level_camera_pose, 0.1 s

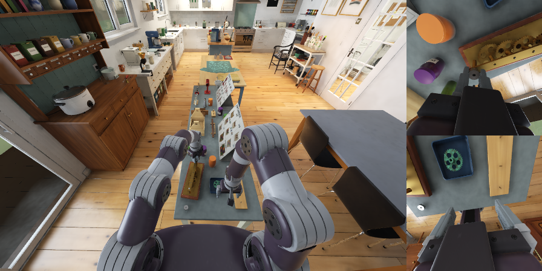R 131 734 298, 0 100 0, 100 0 0, 94. L -49 765 551, 0 100 0, -67 0 -75, 25. Base. Camera 868, 0 70 72, 100 0 0
R533683324500600500600500500094 L488691388500600500433500425025 B500500500

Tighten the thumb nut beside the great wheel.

R533684324 L488691388500600500434500425039
